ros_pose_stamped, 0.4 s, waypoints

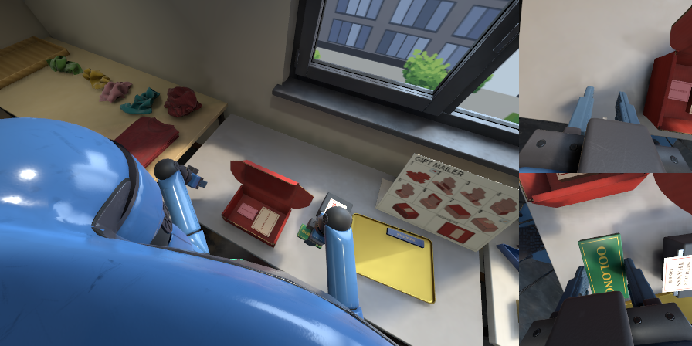R 362 -67 889, 1 11 -99, 100 -7 0, 54. L 361 439 924, 37 -2 -93, -6 -100 0, 34. Base. Camera 92 29 1661, 48 23 -85, 43 -90 0
right_pose: {position: {x: 0.3618, y: -0.0666, z: 0.8888}, orientation: {x: -0.730, y: -0.681, z: -0.042, w: 0.037}}
right_gripper: {position: 0.0545}
left_pose: {position: {x: 0.3608, y: 0.4395, z: 0.9239}, orientation: {x: 0.981, y: -0.029, z: 0.191, w: 0.005}}
left_gripper: {position: 0.0342}
base: {forward: 0.0000, left: 0.0000, turn_left: 0.000}

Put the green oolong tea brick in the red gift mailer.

right_pose: {position: {x: 0.3668, y: 0.0896, z: 0.8853}, orientation: {x: -0.730, y: -0.681, z: -0.044, w: 0.040}}
right_gripper: {position: 0.0496}
left_pose: {position: {x: 0.3609, y: 0.4396, z: 0.9238}, orientation: {x: 0.981, y: -0.029, z: 0.191, w: 0.005}}
base: {forward: 0.0000, left: -0.0001, turn_left: 0.000}
